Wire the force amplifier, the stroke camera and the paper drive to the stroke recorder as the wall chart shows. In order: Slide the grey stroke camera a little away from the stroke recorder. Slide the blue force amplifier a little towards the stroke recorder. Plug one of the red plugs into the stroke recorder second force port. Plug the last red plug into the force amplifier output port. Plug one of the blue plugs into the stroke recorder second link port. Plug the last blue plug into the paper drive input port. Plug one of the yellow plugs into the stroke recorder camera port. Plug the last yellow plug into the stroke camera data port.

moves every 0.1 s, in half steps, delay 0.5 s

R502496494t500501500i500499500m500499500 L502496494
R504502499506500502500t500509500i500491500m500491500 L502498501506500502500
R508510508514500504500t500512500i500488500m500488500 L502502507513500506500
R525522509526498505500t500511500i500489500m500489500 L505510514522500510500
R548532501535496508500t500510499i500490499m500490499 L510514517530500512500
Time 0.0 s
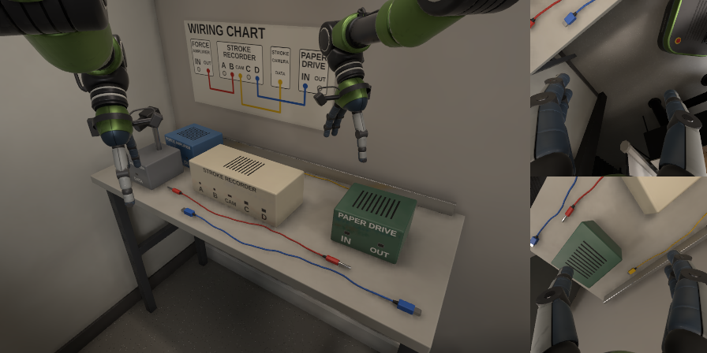C531 R547584426500600500468500595126t500425646i512574647m488574647e564498365 L431584389500600500532500405126t500575645i512426647m488426647e453496329

R575540477536494506500t500511500i500489500m500489500 L525514507533500515500
R596540454531492502500t500511500i500489500m500489500 L547512488537500516500
R605536433523492498500t500512500i500488500m500488500 L568512463535500516500
R607534421516492494500t500511500i500489500m500489500 L581512439531500515500
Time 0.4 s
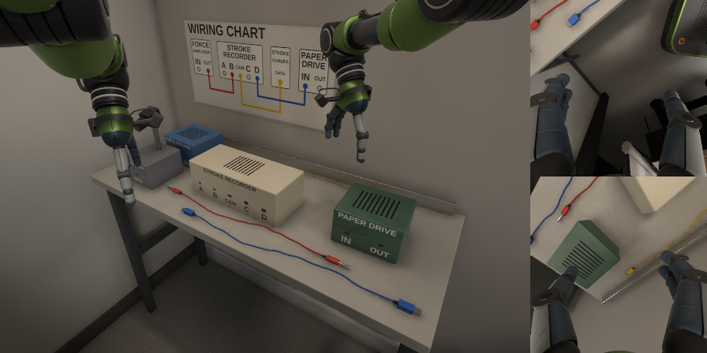C531 R548585428499600504468496595111t500435646i512563647m488563647e565500363 L431584390499600504531504405126t500575645i512426647m488426647e454498328

R605534413t500511500i500489500m500489500 L587512424523500513500
R600532409504496493500t500511500i500488500m500488500 L587514416516500511500
R596532406500498492500t500512500i500488500m500488500 L584514413510500509500
R592530405496498493500t500512500i500488500m500488500 L581516410506500508500
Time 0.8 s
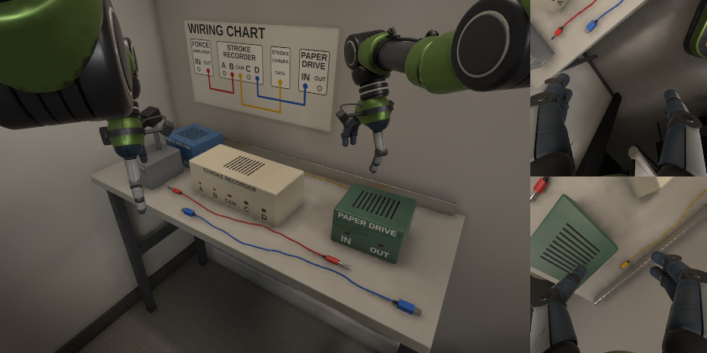C531 R560591425496597522465478591086t500448646i512551647m488551647e572516347 L435587391490597522530524408126t500575645i512426647m488426647e460512316

R591528403494498492500t500512500i500488500m500488500 L577516407504500509500
R592524401493500494500t500504499i500497499m500497499 L574518404502500509500
R590520398491500495500t500515495i500488497m500488497 L574516404504500509500
R591518396491502495500t500503499i500498499m500498499 L577516407508500510500
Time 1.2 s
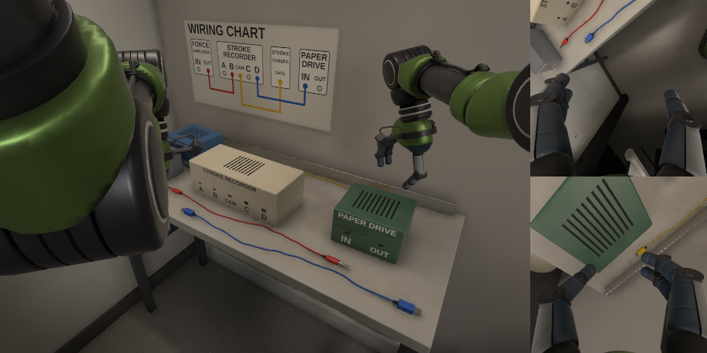C531 R577597411498596527462474589059t500461646i512537647m488537647e580527328 L449589380483592535528538412126t500575645i512426647m488426647e471527294

R589514396488502497500t500513497i500490498m500490498 L583512411513500514500
R587512395486504498500t500498502i500500501m500500501 L586508414519500515500
R578508403486504498500t500506498i500495499m500495499 L581504423523500515500
R568508417488504499500t500494503i500503502m500503502 L570502434522502512500
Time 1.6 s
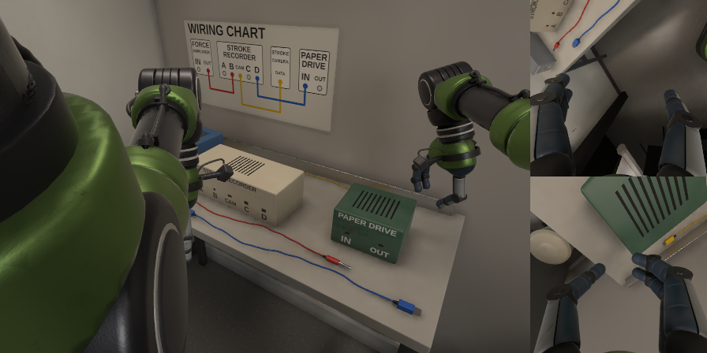C531 R592602395501597524460478589037t500473645i512527646m488527646e584532313 L462592365478590537526542413126t500575645i512426647m488426647e477533275

R547504440t500496502 L550502454516502509500
R526502466496502499500t500495502
L511500489
hold
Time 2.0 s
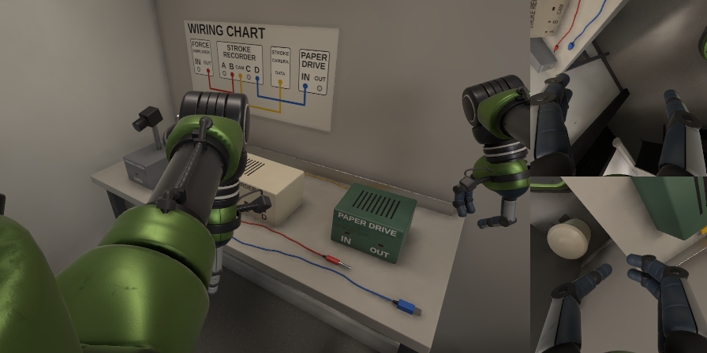C531 R607604378502598518461485591021t500481644i512520645m488520645e585534300 L476593350471585544522550417126t500575645i512426647m488426647e479534257

hold
hold
hold
hold
